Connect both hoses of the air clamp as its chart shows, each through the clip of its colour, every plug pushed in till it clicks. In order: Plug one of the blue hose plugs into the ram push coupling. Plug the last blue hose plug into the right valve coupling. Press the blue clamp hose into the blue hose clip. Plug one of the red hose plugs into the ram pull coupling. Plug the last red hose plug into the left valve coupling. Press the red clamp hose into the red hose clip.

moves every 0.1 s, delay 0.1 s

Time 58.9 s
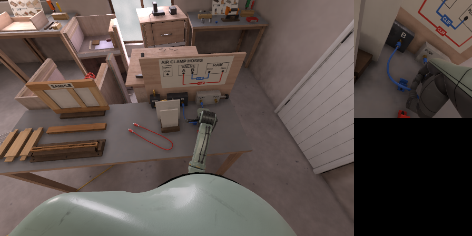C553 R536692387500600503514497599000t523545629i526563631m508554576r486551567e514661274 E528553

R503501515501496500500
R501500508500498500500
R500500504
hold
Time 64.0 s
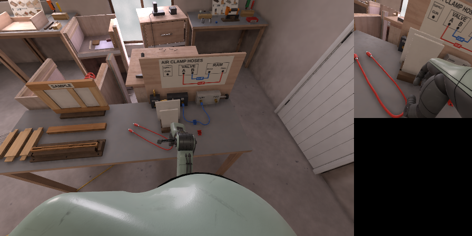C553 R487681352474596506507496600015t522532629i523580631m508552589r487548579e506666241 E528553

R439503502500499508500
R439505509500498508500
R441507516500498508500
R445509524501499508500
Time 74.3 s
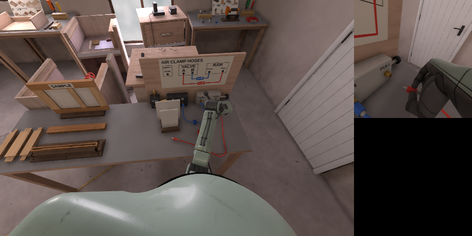C553 R570683407494592539596495526002t522541628i524569631m508554575r486552567e520653292 E528553

R505512522501509500500
R502508517501506500500
R500505511501504500500
R500503506
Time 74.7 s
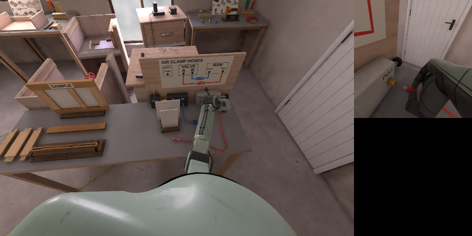C553 R573689417498591541599497511002t522541628i524569631m508554575r486552567e521646303 E528553

Rt504522488i505479487
R500500501t503518490i503483489m500501499r500500499
Rt503514493i503487492m500501498r500501498
Rt503511495i502489494r500500499
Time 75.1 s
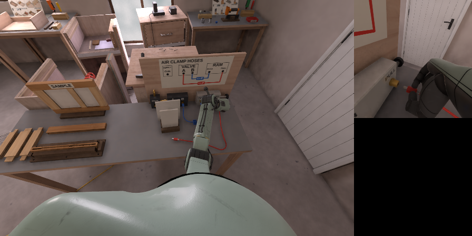C553 R573690419499591542599496510002t522540628i526569632m508554575r486552567e521645304 E528553

Rm500499500
Rm500500501r500499501
hold
hold
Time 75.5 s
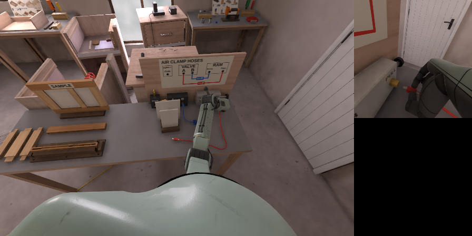C553 R573689419499591542599496510002t523540628i525569631m508554574r486552566e521645304 E528553

R501499502
R501499505500499500500
R501500506499499500500
R501501505499499500500
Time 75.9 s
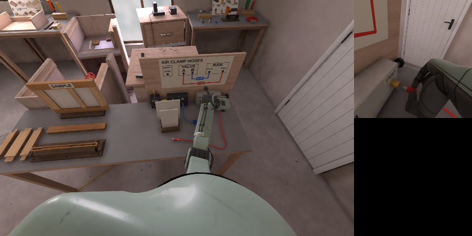C553 R573689420499591542599496511003t523540628i525569631m508555575r486552567e522645305 E528553

R501500504
hold
hold
hold
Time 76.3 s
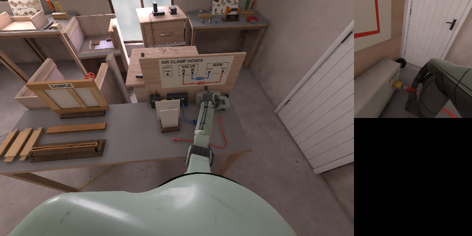C553 R573690421498591541599496512003t523540628i525569631m508555575r486552567e522643307 E528553

R500499500500499500500
R499499501
R499499502
R500499504499500500500
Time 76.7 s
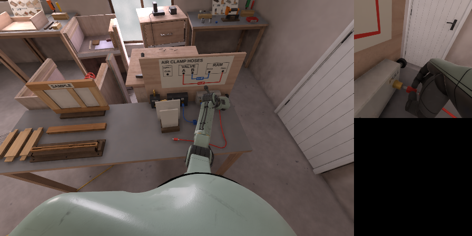C553 R573689422498591541599497513003t523540628i525569631m508555575r486552567e522643306 E528553

R500500505
R500500505
R500500504
R500500504t502513494i502489494m500499501
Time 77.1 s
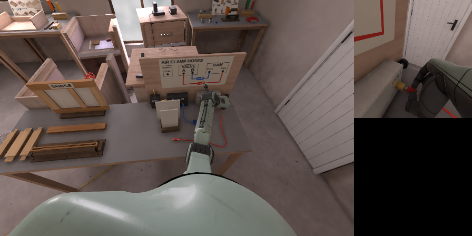C553 R573689423498592540599497513003t522540628i525569631m508555575r486552567e523641309 E528553

Rt503515492i502487492
Rt503518491i503484491
Rt504520489i504482489
Rt504522488i504480488
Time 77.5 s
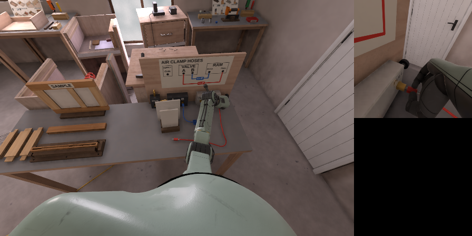C553 R573689424498592540599497513002t522540628i524569631m508554576r486552567e523641309 E528553

Rt505524486i505478486
R500499503
R499499506499502499500
R497498508498503499500
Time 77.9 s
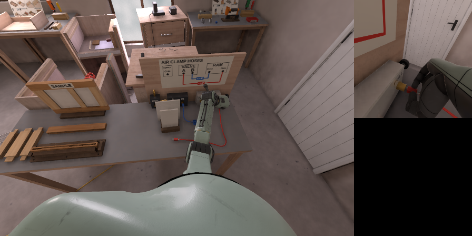C553 R573689425498592540599496513002t522540628i524568631m508554576r486552567e523641310 E528553

R496498510498503500500
R496497511498502500500
R496497510499502499500
R496497509500501499500
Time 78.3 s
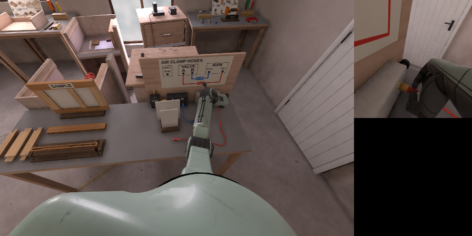C553 R572689426501593537600496508002t521541628i524569631m508554576r486552567e522637314 E528553

Rt504522488i505477484
R497498507
R498498504
R499499502
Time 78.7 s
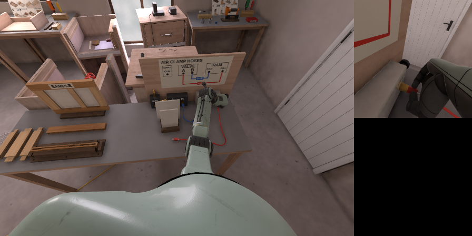C553 R572689426501593537600496507001t521541628i524569632m508554576r486552567e522636315 E528553

R500500500
R500500500
R501500500
hold
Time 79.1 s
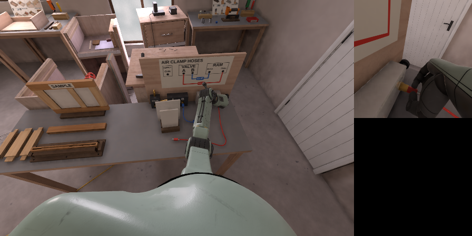C553 R572689426501593537600496508001t521541628i525569631m508554576r486552567e522637313 E528553

hold
Rt502512494i502488493
Rt499500500i500499500
Rt500499500i500501500
R500500500
Rt500500499i500501500
Rt500499500i500501500
Rt501495500i500505499m500500501r500500501
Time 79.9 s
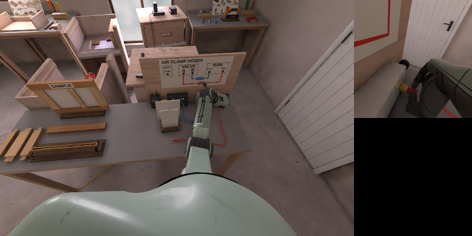C553 R572689426501593537600495508005t521538628i524570632m508554576r486552567e522637313 E528553

Rt501491502i499511499m500499506r500498506
Rt501491500m500498509
Rt501497500i499506499m500498509r500499506
Rt500501500i499501500m500500507r500499507
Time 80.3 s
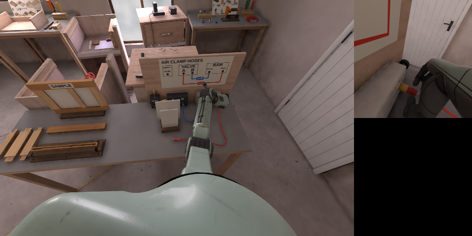C553 R572689425501593537600495508018t522529629i524581631m508552583r487550572e522637313 E528553

Rt500503500m500501505r500499506
R500499500r500499505
R500498499
R500495498m500500501
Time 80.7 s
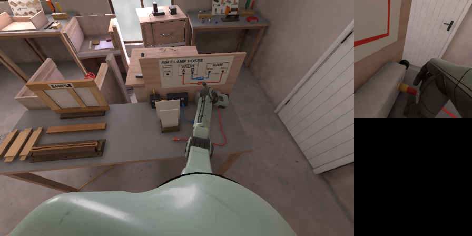C553 R573689425501593537600495508016t522532629i523581631m508553589r487549579e522637314 E528553

R500491497
R499487494500498501500
R498484490501494501500
R495483486502489500500
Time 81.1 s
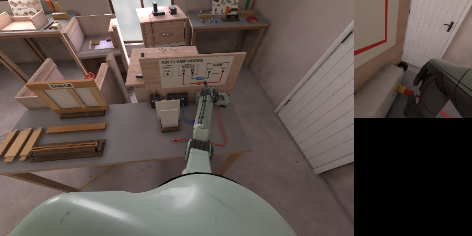C553 R572684423500593537599496510015t522532629i523581631m508552589r487549579e522639312 E528553

R490485481502484501500
R485487477503480502500
R481489473504475502500
R475492471505471503500
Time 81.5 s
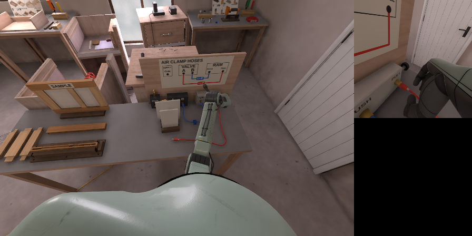C553 R566677415488591539593496536015t522532629i523581631m508552589r487549579e522648299 E528553

R471496471505469504500
R467500472505468505500
R465504474504468506500
R463507476503468506500
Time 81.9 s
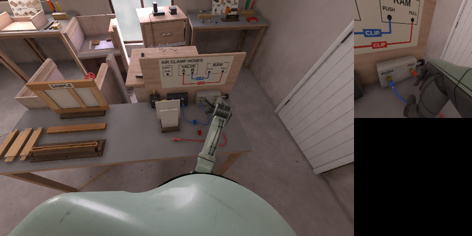C553 R552676402466587535567496574015t522532629i523581631m508552589r487549579e522657283 E528553

R461510479503467506500
R459513481502466507500
R457517483501468507500
R454519485501471507500
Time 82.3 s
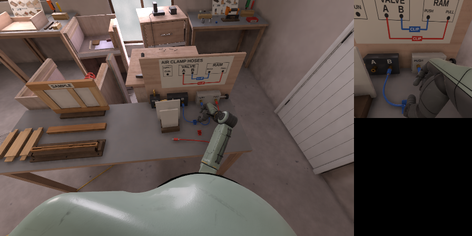C553 R533681391447583516525497597015t522532629i523581631m508552589r487549579e523659278 E528553

R454524489500476506500
R457528493500482504500
R465528495500489503500
R473524497499495502500
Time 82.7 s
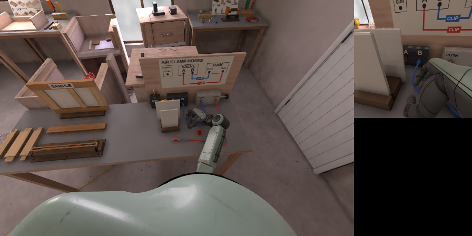C553 R513691386439579498493496600015t522532629i523581631m508552589r487549579e521659279 E528553

R483517499
R491510500
R497505500
hold
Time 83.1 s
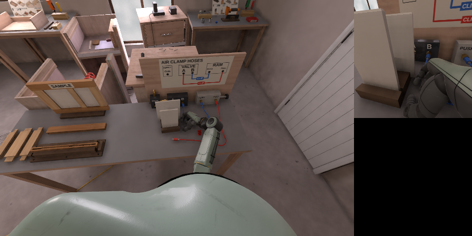C553 R507697385438579496490497599015t522532629i523581631m508552589r487549579e519659278 E528553

hold
R498501499
R495501499
R493500499
R491501499
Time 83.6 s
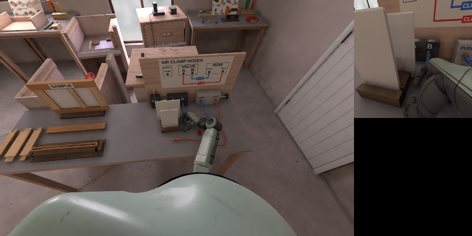C553 R506698385438579496490497599015t522532629i523581631m508552589r487549580e518660277 E528553

R491501499r500499501
R491500499
R492500499
R493500500
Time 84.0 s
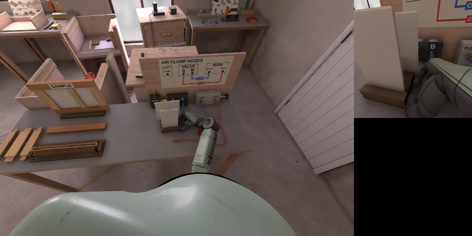C553 R503698385438579496491497600015t522532628i523581631m508552589r487548580e517660276 E528553

Ri500499499
Rr500501500
Rr500501499
hold
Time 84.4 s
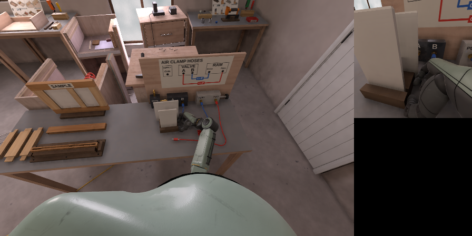C553 R501698385438579496491497600015t522532628i523580630m508552589r487548580e516660276 E528553

R498501500t501500501
R497501500
R494500499i500501501
R491500499
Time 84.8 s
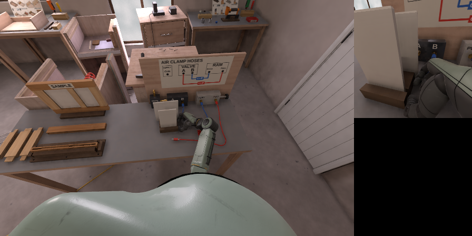C553 R501698385438579497491497600015t522532629i523580630m508552589r487549579e516660276 E528553

R487500499t502500500
R483500498
R480500498
R479501498
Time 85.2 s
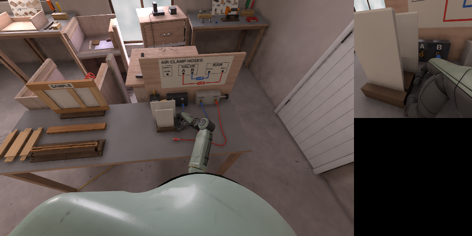C553 R496697384438579497491497600015t523533629i523580631m508552589r487549580e514661274 E528553

R479501498
R481500498
R482500498t499500500
R482500498
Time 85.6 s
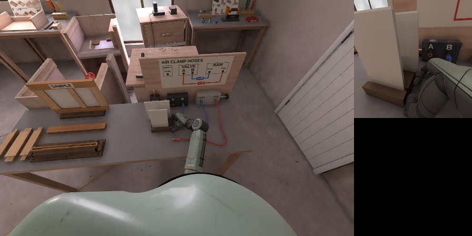C553 R487698383438579496491497600015t523533629i523580631m508552589r487549580e512662272 E528553

R481500498i500500499
R481499498
R481499498
R482500498
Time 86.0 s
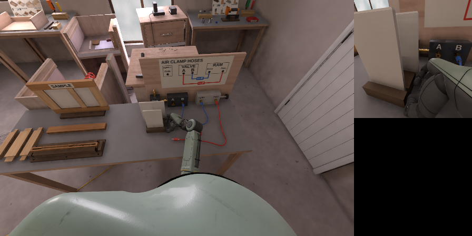C553 R479697382438579496490497600014t522533629i523580630m508552589r487549580e510662270 E528553

R482500498
R483500498
R486499498i500499501
R491499499
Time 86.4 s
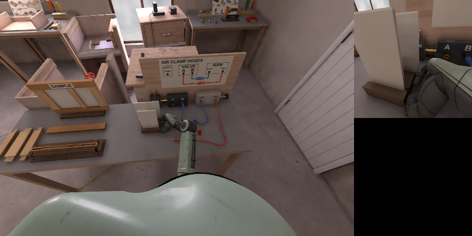C553 R472697381438578496490497600015t522533629i523580630m508552589r487549580e508663269 E528553

R495500499
hold
hold
R499500500
